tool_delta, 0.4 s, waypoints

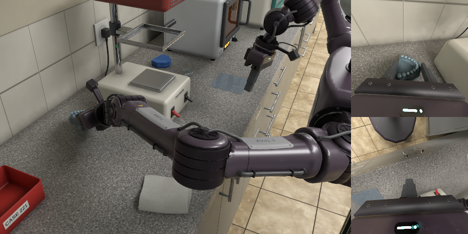R 236 524 924, -25 97 -8, -55 -21 -81, 0. L -271 600 864, -64 49 60, 68 0 73, 62. Camera 647, 1 57 82, 100 -2 0

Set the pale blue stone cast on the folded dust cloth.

R500500500 L446469375475500515490
